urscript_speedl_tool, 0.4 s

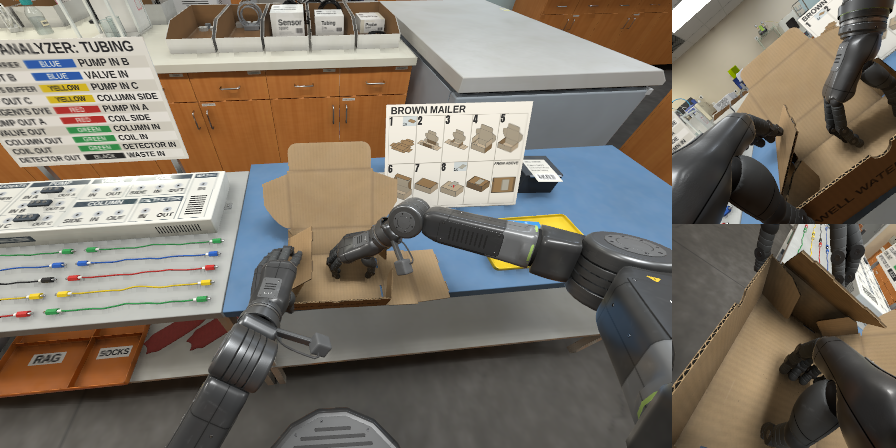R 40 582 366, -1 100 1, -100 -1 5, 60, tips 14 8 124, 21 82 125, 4 82 125, -12 83 122, -27 86 109. L -92 514 305, 5 86 50, -8 51 -86, 96, tips 16 11 123, 22 -107 124, 4 -107 126, -13 -107 121, -28 -104 102. Base. Head -3 46. Camera 1399, 0 74 68, 100 0 0

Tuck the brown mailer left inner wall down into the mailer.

speedl(in_tool([0.000, 0.000, 0.000, 0.00, 0.00, 0.00]), a=5) # right
rq_move(136) # right
set_thumb([0.000, 0.007, 0.000]) # right
set_index([0.000, -0.004, 0.000]) # right
set_middle([-0.003, -0.001, -0.002]) # right
set_ring([0.000, 0.000, 0.000]) # right
set_little([0.000, 0.000, 0.000]) # right
speedl(in_tool([-0.012, 0.003, 0.004, 0.00, 0.00, 0.00]), a=5) # left
rq_move(0) # left
set_thumb([-0.001, 0.003, 0.000]) # left
set_index([-0.002, -0.003, -0.002]) # left
set_middle([0.000, 0.000, 0.000]) # left
set_ring([0.000, 0.000, 0.000]) # left
set_little([0.000, 0.000, 0.000]) # left
set_base([0.000, 0.000, 0.000])
set_head([0.00, 0.00])
